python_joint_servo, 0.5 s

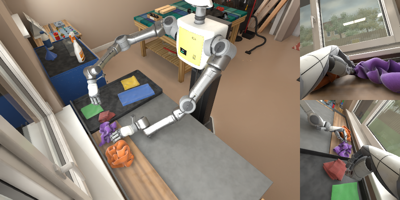R joints 61 46 -59 65 103 -53 -44, 777 -250 143, 2 4 -100, 47 88 5, 6, tips 17 39 134, 25 62 135, 6 61 135, -12 62 131. L joints 40 7 -40 32 -106 -33 171, 831 29 51, 77 -31 -56, -64 -29 -71, 0, tips 18 -46 135, 27 -57 136, 6 -53 137, -11 -52 132. Torso joints 795. Base. Camera 945 738 1061, -37 -59 -72, -81 59 -7
right.servo_j([1.068, 0.806, -1.036, 1.134, 1.792, -0.919, -0.776])
right.gripper.move(0.006)
right.move_thumb(0.017, 0.039, 0.134)
right.move_index(0.025, 0.062, 0.135)
right.move_middle(0.006, 0.061, 0.135)
right.move_ring(-0.012, 0.062, 0.131)
left.servo_j([0.700, 0.114, -0.693, 0.550, -1.848, -0.574, 2.987])
left.gripper.move(0.000)
left.move_thumb(0.018, -0.046, 0.135)
left.move_index(0.027, -0.057, 0.136)
left.move_middle(0.006, -0.053, 0.137)
left.move_ring(-0.011, -0.052, 0.132)
torso.move(0.795)
base.move(0.000, 0.000, 0.000)

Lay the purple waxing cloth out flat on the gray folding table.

right.servo_j([1.072, 0.868, -1.067, 1.236, 1.798, -0.886, -0.649])
right.gripper.move(0.025)
right.move_thumb(0.015, 0.029, 0.134)
right.move_index(0.025, 0.071, 0.135)
right.move_middle(0.006, 0.071, 0.135)
right.move_ring(-0.012, 0.072, 0.131)
left.servo_j([0.610, 0.091, -0.530, 0.773, -1.672, -0.445, 2.542])
left.gripper.move(0.001)
left.move_thumb(0.020, -0.068, 0.125)
left.move_index(0.023, -0.043, 0.131)
left.move_middle(0.006, -0.045, 0.132)
